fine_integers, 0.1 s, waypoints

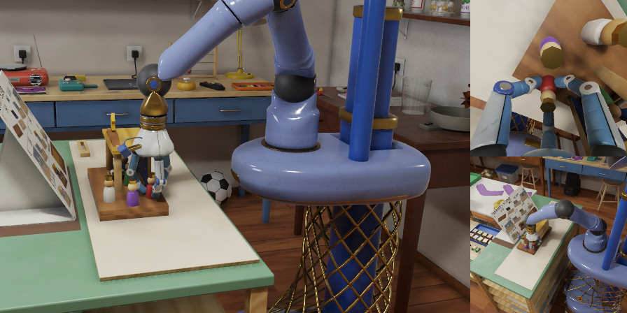R 462 146 51, 0 -4 -100, 12 -99 4, 21, tips 0 -21 145, 16 10 146, -13 8 145. Base. Camera 696 1396 521, -31 -90 -29, -95 31 4
46180,14626,5110,30937,1834,34,2059,0,-2053,14525,1631,967,14552,-1333,770,14522,0,0,0

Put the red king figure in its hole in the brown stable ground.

46136,14665,5202,30972,1680,49,2634,0,-2400,14470,1904,1135,14498,-1596,937,14468,31,-30,0
